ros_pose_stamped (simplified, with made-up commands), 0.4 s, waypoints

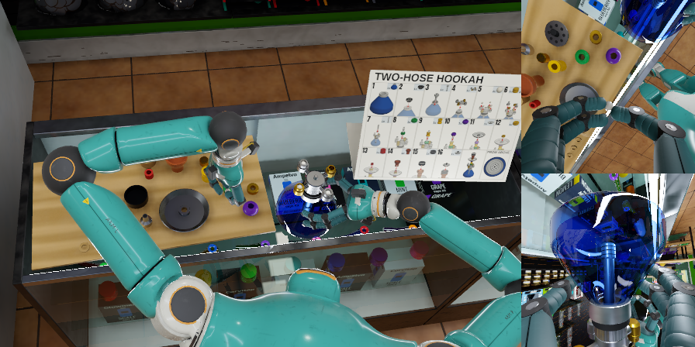R 408 32 86, 9 90 -42, -100 9 -2, 91, tips 0 -52 146, 12 63 147, -12 49 147. L 327 235 157, 0 0 -100, -64 -77 0, 4, tips 0 12 129, 12 -11 131, -12 -7 130. Base. Camera -257 95 1190, 54 6 -84, 22 -97 7
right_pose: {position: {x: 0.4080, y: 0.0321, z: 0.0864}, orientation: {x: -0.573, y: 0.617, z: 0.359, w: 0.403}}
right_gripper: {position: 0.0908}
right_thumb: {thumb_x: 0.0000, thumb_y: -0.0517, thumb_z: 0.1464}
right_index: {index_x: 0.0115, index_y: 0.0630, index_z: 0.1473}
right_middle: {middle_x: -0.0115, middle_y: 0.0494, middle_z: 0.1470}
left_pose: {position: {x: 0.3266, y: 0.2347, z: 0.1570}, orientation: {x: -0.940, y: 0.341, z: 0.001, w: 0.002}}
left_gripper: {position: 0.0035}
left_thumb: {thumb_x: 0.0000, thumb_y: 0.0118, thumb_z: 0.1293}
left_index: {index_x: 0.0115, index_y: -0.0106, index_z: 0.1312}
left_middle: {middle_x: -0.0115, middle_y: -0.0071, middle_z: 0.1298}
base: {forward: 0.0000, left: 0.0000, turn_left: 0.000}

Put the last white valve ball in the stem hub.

right_pose: {position: {x: 0.4073, y: 0.0328, z: 0.0781}, orientation: {x: -0.576, y: 0.618, z: 0.359, w: 0.397}}
right_gripper: {position: 0.0758}
right_thumb: {thumb_x: 0.0000, thumb_y: -0.0338, thumb_z: 0.1459}
right_index: {index_x: 0.0115, index_y: 0.0500, index_z: 0.1494}
right_middle: {middle_x: -0.0115, middle_y: 0.0348, middle_z: 0.1467}
left_pose: {position: {x: 0.3906, y: 0.1093, z: 0.1984}, orientation: {x: -0.948, y: 0.319, z: -0.001, w: 0.002}}
left_gripper: {position: 0.0004}
left_thumb: {thumb_x: 0.0000, thumb_y: 0.0098, thumb_z: 0.1283}
left_index: {index_x: 0.0115, index_y: -0.0083, index_z: 0.1301}
left_middle: {middle_x: -0.0115, middle_y: -0.0077, middle_z: 0.1297}
base: {forward: -0.0001, left: 0.0000, turn_left: 0.000}
